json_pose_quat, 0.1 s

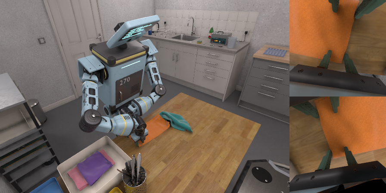R 340 -167 765, -13 5 -99, 14 99 3, 40. L 224 -157 763, 1 3 -100, -13 -99 -3, 40. Base. Camera 930 -661 1651, -61 58 -54, 71 70 -4
{"right": {"position": [0.340, -0.167, 0.765], "rotation": [0.067, -0.070, -0.995, -0.022], "gripper": 0.040}, "left": {"position": [0.224, -0.157, 0.763], "rotation": [0.016, -0.998, 0.066, -0.002], "gripper": 0.040}, "base": [0.000, 0.000, 0.000]}

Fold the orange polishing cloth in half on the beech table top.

{"right": {"position": [0.340, -0.162, 0.765], "rotation": [0.066, -0.069, -0.995, -0.026], "gripper": 0.030}, "left": {"position": [0.226, -0.150, 0.760], "rotation": [0.025, -0.997, 0.066, -0.004], "gripper": 0.030}}
